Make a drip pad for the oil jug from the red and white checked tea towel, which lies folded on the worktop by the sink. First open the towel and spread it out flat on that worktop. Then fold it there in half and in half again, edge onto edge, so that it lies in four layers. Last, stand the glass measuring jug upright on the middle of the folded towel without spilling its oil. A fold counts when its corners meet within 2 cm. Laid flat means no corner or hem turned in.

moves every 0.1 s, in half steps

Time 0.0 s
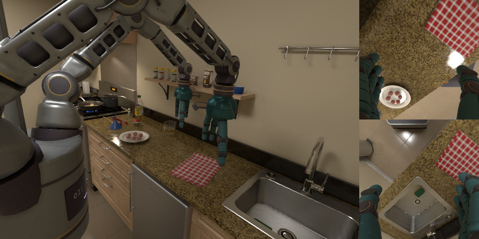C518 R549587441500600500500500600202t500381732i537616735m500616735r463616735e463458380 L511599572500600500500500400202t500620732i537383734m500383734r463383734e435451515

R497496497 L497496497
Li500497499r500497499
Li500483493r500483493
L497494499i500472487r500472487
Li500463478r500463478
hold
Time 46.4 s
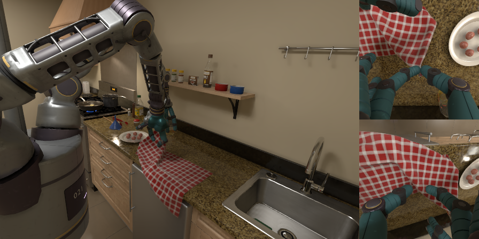C518 R475624524497594535431473567034t500468732i537661709m500530734r463664707e463472408 L472615583497600498429500570000t500518731i537375732m500492734r463376732e415451529

R586514439486502490500
R586514439486500490500
R586514439485500488500
R585514441485500488500
R586514443485500488500
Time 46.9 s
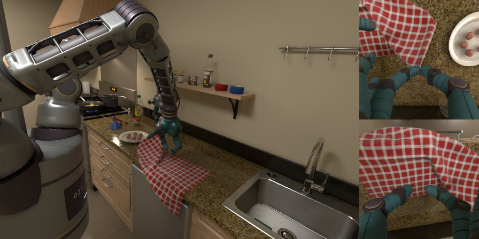C518 R497629509504597523429486569034t500468732i537661710m500530734r463664707e466475405 L472615583497600498429500570000t500518731i537375732m500492734r463376732e415451529

R588518444485502488500
R590518448486500490500
R595520463488500492500
R599522480491500493500
R598528500494502496500
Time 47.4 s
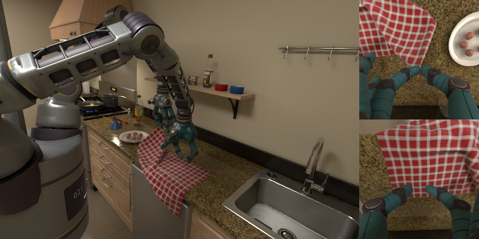C518 R521634498510599513428498570034t500468732i537661710m500530734r463664707e472484405 L472615583498600498429500570000t500518731i537375732m500492734r463376732e415451529

R599530515497502497500
R600530523497502499500
R598530524
R590532524
R579534524502500495500 L497496497
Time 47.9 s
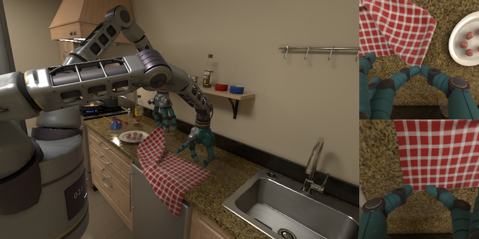C518 R546642503507599509429498570034t500468732i537661710m500530734r463664707e478510412 L472615583498600498429500570000t500518731i537375732m500492734r463376732e415451529

R556542520
R530544517502502493500
R510532509
hold
hold
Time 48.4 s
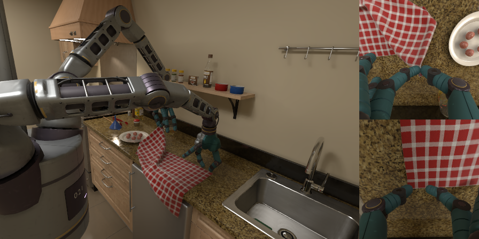C518 R555651506508599509429499571034t500468732i537661710m500530734r463664707e477527419 L472615583498600498429500570000t500518731i537375732m500492734r463376732e415451529

hold
hold
hold
R498510501500498500500
R496522501498496501500
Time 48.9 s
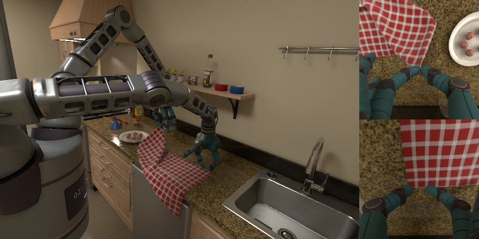C518 R555651506509599510429500570034t500468732i537661710m500530734r463664707e477526419 L472615583497600498429500570000t500518731i537375732m500492734r463376732e415451529

R494530500498494501500
R496524501
hold
R497500497
hold
